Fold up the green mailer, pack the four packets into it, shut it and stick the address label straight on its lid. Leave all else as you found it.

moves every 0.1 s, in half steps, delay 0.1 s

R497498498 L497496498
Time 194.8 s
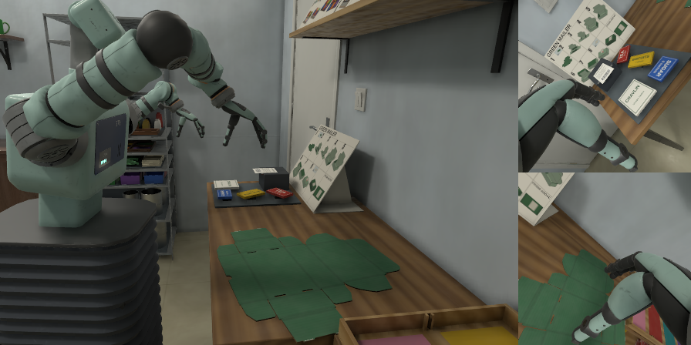C515 R489543477500600500600500501081t513490603i518589604m503589605e458486403 L425561612501600499400500499080t513510603i518411604m503411605e346556589

hold
R494500501503500502500
R488504503507502510500e501504498
R481508505512506517500
R476510509517508523500e505508494
R469512514523510530500e503506492
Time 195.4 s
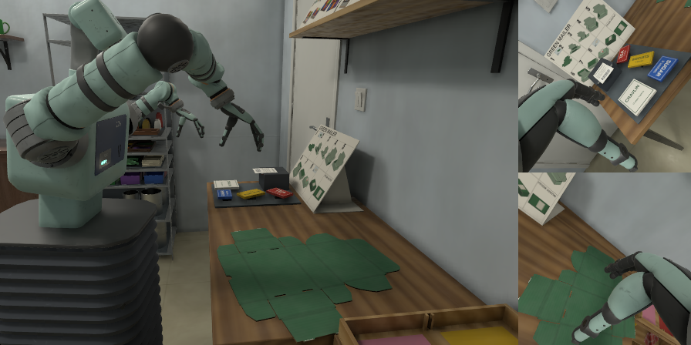C515 R485545479488599509599512498081t513490603i518589604m503590605e459487402 L425561612500600499400500499080t513510603i518411604m503411605e346556589

R460512520528512536500e506512489
R453508525532516544500e508518486 L498498499
R451498531537520551500e507518485
R449488537540526556500e508522483
R451476541544530561500e507524480
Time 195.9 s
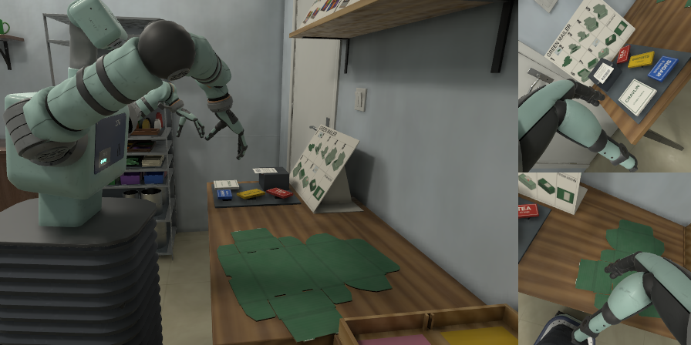C515 R471546489454578543584554491081t513490603i518589604m503590605e461491398 L425561612501600499400500499080t513510603i518411604m503411605e346556590

R456458544548536569500e507524478
R465442546550542576500e508530476
R480426545552546580500e508532476
R505414539554550584500e506534472
R533404530555556590500e505534471
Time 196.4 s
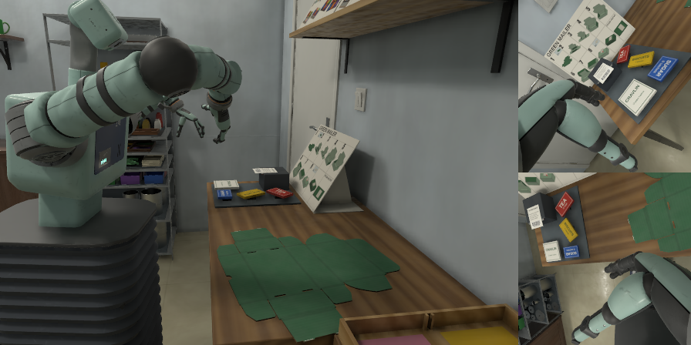C515 R464527503450508586525597505081t513490603i518589604m503590605e462498392 L425561612501600499400501499080t513510603i518411604m503411605e346556590

R559402518553562596500e506538472 Le502498501
R587408501550564599500e505538471
R612426482547566604500
R629448463543568606500e500538470
R636474443540568609500
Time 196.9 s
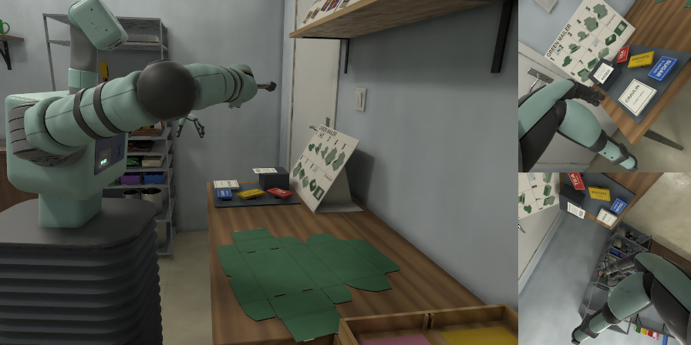C515 R493504503530455584456572554081t513490603i518589604m503590605e463507385 L425561612501600499400501499080t513510603i518411604m503411605e346556589

R636506428536566611500
R627536416532564613500
R609562410529560613500e495532476
R586584407526558611500
R558600411522552607500e494534478
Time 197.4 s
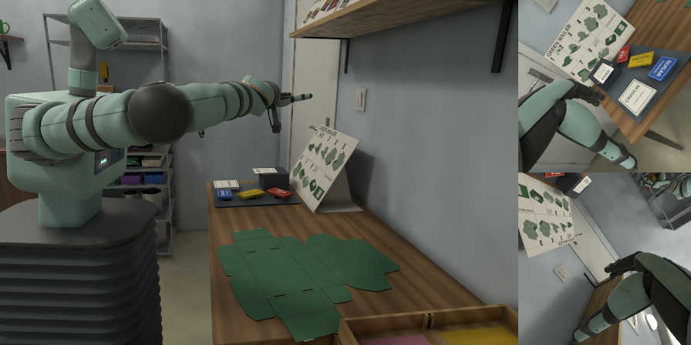C515 R528518479592510537463499593081t513490603i518589604m503590605e461515377 L425561612501600499400501499080t513510603i518411604m503411605e346556589

R533602417520546603500e493530480
R507602425516542601500e493526480
R484594435514536594500e492522481
R470586444510530586500e492520484
R461574452506524578500e493516487
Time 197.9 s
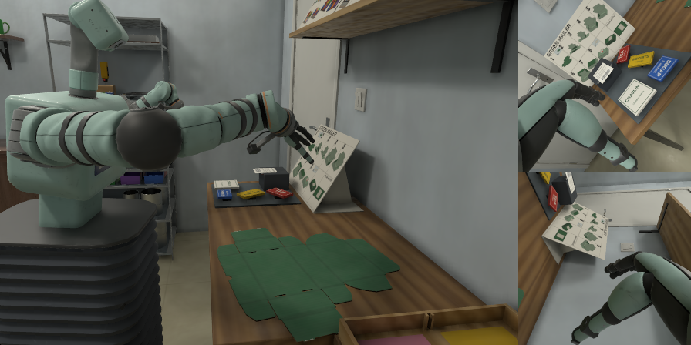C515 R528548459557581513515473595081t513490603i518589604m503590605e459523371 L425561612500600499400500499080t513510603i518411604m503411605e346556589

R456568456499516567500e494520488
R454560458494506558500
R456554459489498547500e495518494
R458546463486494537500
R463536469488490529500e498514496
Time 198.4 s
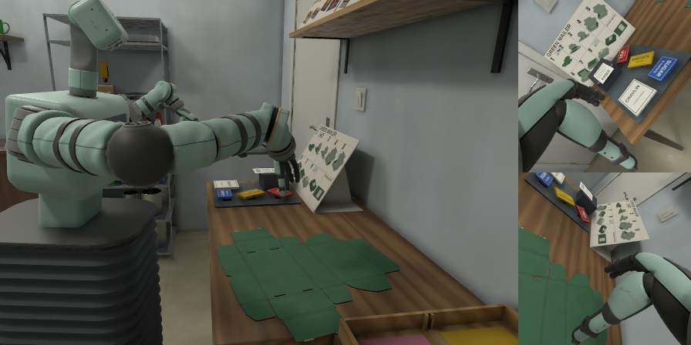C515 R515566448511599505531492595081t513490603i518589604m503590605e457527368 L425561612501600499400501499080t513510603i518411604m503411605e346556589

R471524475490490520500
R481514483493492512500
R488506489497496508500
hold
hold
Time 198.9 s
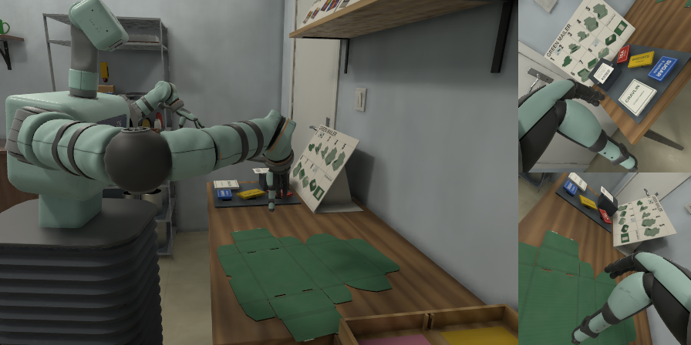C515 R510571444499600500526500597081t513490603i518589604m503590605e457529368 L425561612500600499400500499080t513510603i518411604m503411605e346556590

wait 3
R497496498
hold
R497496498
hold
hold
R500522493500490500500
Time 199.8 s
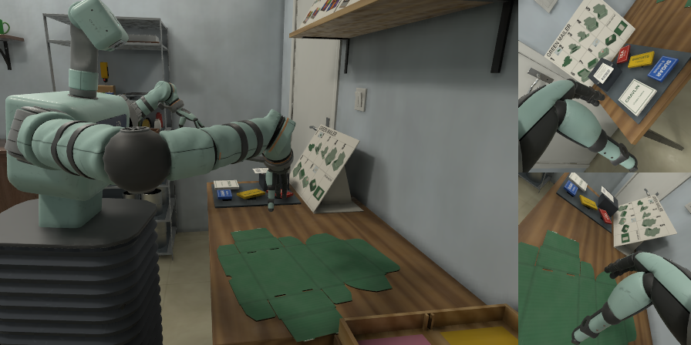C515 R510571444499600500526500597081t513490603i518589604m503590605e456528367 L425561612501600499400500499080t513510603i518411604m503411605e346556590

R505546486500482500500
R507554485501480498500
R504554485501480498500
R502552484500480500500
R502552484500480500500
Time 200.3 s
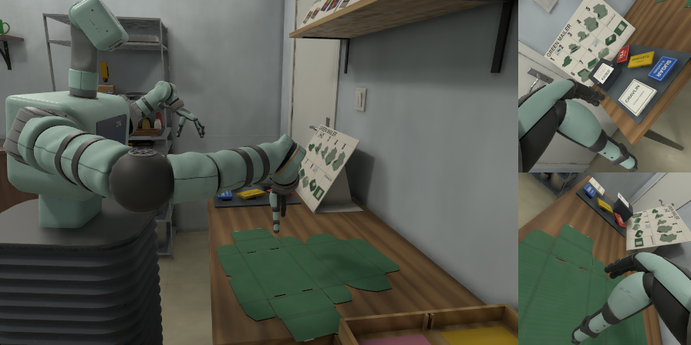C515 R512585441499600500507500600081t513490603i518589604m503590605e457539369 L425561612501600499400500499080t513510603i518411604m503411605e346556590

R505552486500480500500
R507552488500480500500
R505554486498482499500
R504550485498482499500
R500528490
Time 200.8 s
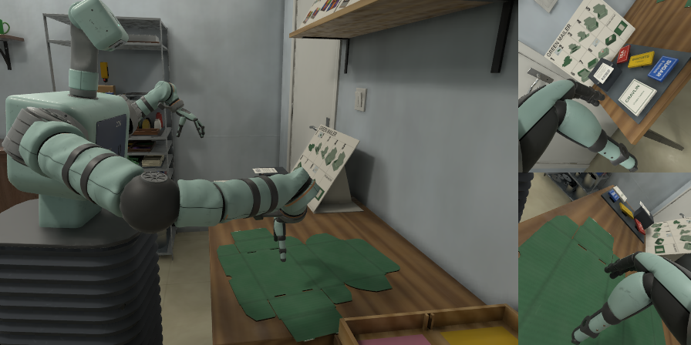C515 R513600437499600500488500599081t513490603i518589604m503590605e458548375 L425561612501600499400500499080t513510603i518411604m503411605e346556590

R498508496
hold
hold
R501512498
R502530497
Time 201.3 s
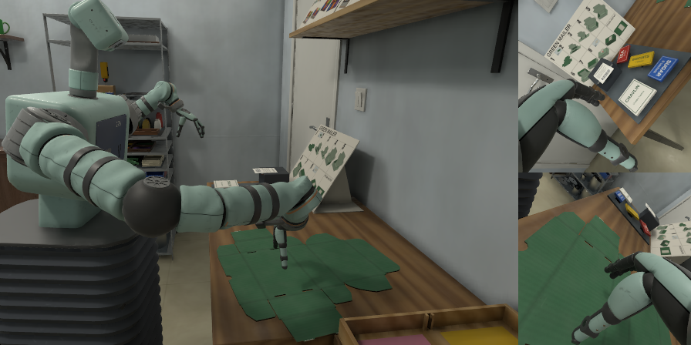C515 R514603437499600500488500599081t513490603i518589604m503590605e458550375 L425561612501600499400501499080t513510603i518411604m503411605e346556590

R502534497503498500500
R501534498
R503534500
R506532499
R504520498
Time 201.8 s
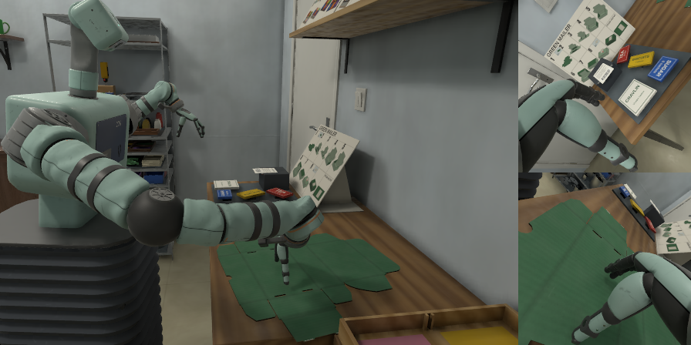C515 R515614437499600501487499599081t513490603i518589604m503590605e458556379 L425561612501600499400501499080t513510603i518411604m503411605e346556590

hold
hold
hold
R498500499
R498502499
hold
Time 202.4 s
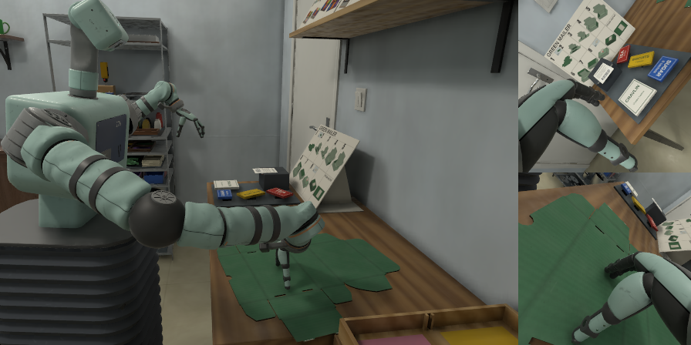C515 R515615437499600501487499599081t513490603i518589604m503590605e458556380 L425561612501600499400501499080t513510603i518411604m503411605e346556590

hold
R497500498
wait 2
R498500499
R498500499500500500500
hold
R497500500500502500500
